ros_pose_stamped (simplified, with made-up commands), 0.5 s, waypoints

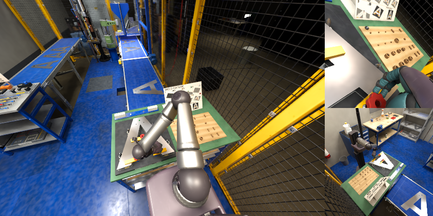R 340 85 112, 1 0 -100, 45 -89 0, 33, tips 14 22 124, 24 70 125, 6 71 125, -10 43 56, -22 42 51. Base. Camera 19 131 895, 66 -20 -72, -29 -96 0
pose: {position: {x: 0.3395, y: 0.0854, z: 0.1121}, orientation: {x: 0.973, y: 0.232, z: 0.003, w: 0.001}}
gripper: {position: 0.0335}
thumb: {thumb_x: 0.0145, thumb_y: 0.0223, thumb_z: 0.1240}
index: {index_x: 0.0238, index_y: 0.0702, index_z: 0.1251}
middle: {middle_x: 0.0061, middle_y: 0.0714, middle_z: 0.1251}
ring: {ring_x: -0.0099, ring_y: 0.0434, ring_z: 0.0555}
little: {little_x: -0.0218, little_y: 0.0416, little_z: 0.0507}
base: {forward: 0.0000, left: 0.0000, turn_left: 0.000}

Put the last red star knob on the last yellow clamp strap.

pose: {position: {x: 0.3395, y: 0.0855, z: 0.1122}, orientation: {x: 0.868, y: 0.496, z: 0.002, w: -0.001}}
gripper: {position: 0.0185}
thumb: {thumb_x: 0.0182, thumb_y: 0.0493, thumb_z: 0.1150}
index: {index_x: 0.0223, index_y: 0.0562, index_z: 0.1212}
middle: {middle_x: 0.0056, middle_y: 0.0575, middle_z: 0.1201}
ring: {ring_x: -0.0101, ring_y: 0.0428, ring_z: 0.0557}
little: {little_x: -0.0211, little_y: 0.0407, little_z: 0.0513}
base: {forward: 0.0003, left: -0.0006, turn_left: 0.000}
